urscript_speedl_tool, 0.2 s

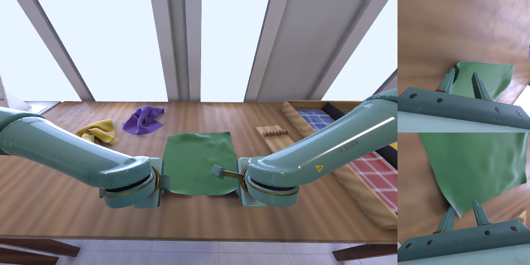R 127 403 209, 0 90 43, 0 -43 90, 40. L -119 400 206, 0 90 43, 0 -43 90, 40. Base. Head 0 42. Camera 429, 0 67 74, 100 0 0

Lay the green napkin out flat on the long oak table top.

speedl(in_tool([-0.001, 0.000, -0.003, 0.07, 0.00, 0.00]), a=5) # right
rq_move(162) # right
speedl(in_tool([0.000, 0.002, 0.001, 0.06, 0.00, 0.00]), a=5) # left
rq_move(162) # left
set_base([0.000, 0.000, 0.00])
set_head([0.00, 0.00])
